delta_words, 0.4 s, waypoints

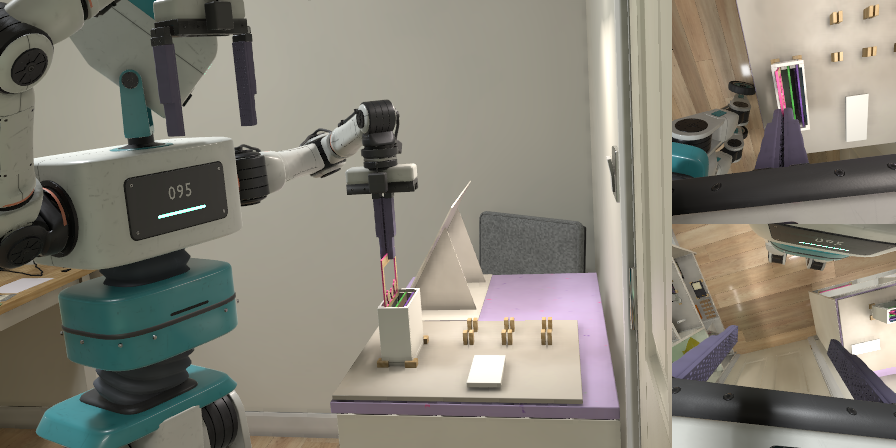R -175 47 1151, 0 100 0, 61 0 79, 128. L 69 340 1547, 0 100 0, 97 0 -26, 2. Base. Camera 1396, -2 18 98, 100 9 0

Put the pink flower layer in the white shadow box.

R right 0 L down 20 tipaway 0 close 2 B500500500
